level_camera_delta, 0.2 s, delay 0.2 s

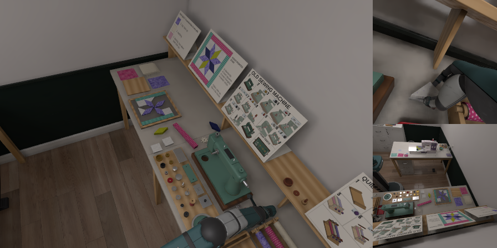R 477 1209 477, -4 95 32, 99 0 13, 17, tips 15 24 124, 15 70 125, 7 44 68. Base. Camera 1247, 5 75 66, 100 -7 0

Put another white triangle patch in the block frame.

R455466459500502500485t500504499i500496499m500500500 B500500500
